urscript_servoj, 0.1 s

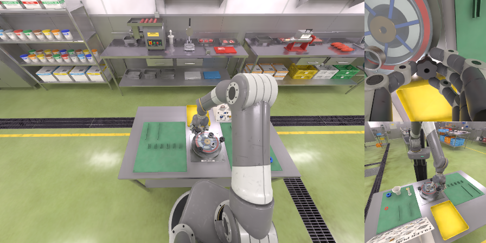R joints -25 44 8 101 -20 42 -73, 533 286 115, -1 0 -100, -18 98 0, 31, tips 0 -26 175, 30 16 176, 0 29 179, -30 18 176. Torso joints 905. Base. Camera 8 187 910, 55 25 -80, 41 -91 0
servoj([-0.4309, 0.7602, 0.1440, 1.7692, -0.3515, 0.7298, -1.2692])
rq_move(202)
set_thumb([0.000, -0.026, 0.175])
set_index([0.030, 0.016, 0.176])
set_middle([0.000, 0.029, 0.179])
set_ring([-0.030, 0.018, 0.176])
set_torso([0.905])
set_base([0.000, 0.000, 0.0000])

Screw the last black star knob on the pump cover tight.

servoj([-0.5038, 0.7543, 0.0539, 1.7719, -0.2485, 0.7217, -0.9502])
rq_move(227)
set_thumb([0.000, -0.017, 0.173])
set_middle([0.000, 0.019, 0.176])
set_base([0.000, 0.000, 0.0001])
